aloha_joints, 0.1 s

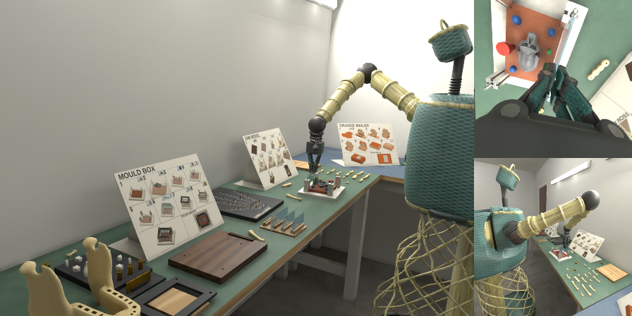R joints 126 35 42 120 -74 -56 -18, 627 -142 972, 0 0 -100, 100 -7 0, 3. Torso joints 685. Base. Camera 244 1921 1487, 36 -91 -22, -93 -37 4
[2.195, 0.611, 0.735, 2.096, -1.290, -0.972, -0.317, 0.03, 0.685, 0.000, 0.000, 0.000]

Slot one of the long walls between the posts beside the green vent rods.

[2.176, 0.605, 0.724, 2.094, -1.311, -0.951, -0.307, 0.00, 0.684, 0.000, 0.000, 0.000]
